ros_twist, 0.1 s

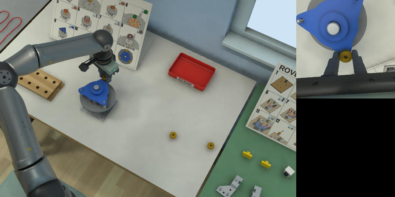R 540 115 951, 1 0 -100, 25 97 0, 26. Base. Camera -184 -446 2303, 46 24 -86, 51 -86 3

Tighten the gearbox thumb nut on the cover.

twist: {linear: {x: 0.005, y: -0.007, z: 0.001}, angular: {x: -0.01, y: -0.02, z: -0.09}}
gripper: {position: 0.040}
cmd_vel: {linear: {x: 0.000, y: 0.000}, angular: {z: 0.00}}
